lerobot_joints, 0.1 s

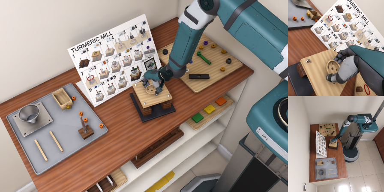R joints 85 65 104 -26 -1, 122 -537 104, -1 0 -100, 10 -100 0, 49, tips 16 16 124, 21 79 125, 4 80 125. Torso joints 980. Base. Camera 625 48 1029, -38 -49 -78, -78 63 -1
{"j1.pos": 85.0, "j2.pos": 64.9, "j3.pos": 104.3, "j4.pos": -26.4, "j5.pos": -0.7, "grip.pos": 51, "thumb_x.pos": 15.7, "thumb_y.pos": 15.6, "thumb_z.pos": 124.4, "index_x.pos": 21.0, "index_y.pos": 79.4, "index_z.pos": 125.2, "middle_x.pos": 4.4, "middle_y.pos": 80.1, "middle_z.pos": 124.8, "t1.pos": 980.3, "forward.pos": 0.0, "left.pos": 0.0, "turn_left.pos": 0.0}

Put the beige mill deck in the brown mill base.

{"j1.pos": 85.0, "j2.pos": 65.8, "j3.pos": 103.7, "j4.pos": -26.7, "j5.pos": -0.7, "grip.pos": 36, "thumb_x.pos": 17.5, "thumb_y.pos": 42.1, "thumb_z.pos": 118.2, "index_x.pos": 20.2, "index_y.pos": 58.7, "index_z.pos": 121.2, "middle_x.pos": 4.9, "middle_y.pos": 71.3, "middle_z.pos": 122.9, "t1.pos": 980.4, "forward.pos": 0.0, "left.pos": 0.0, "turn_left.pos": 0.0}
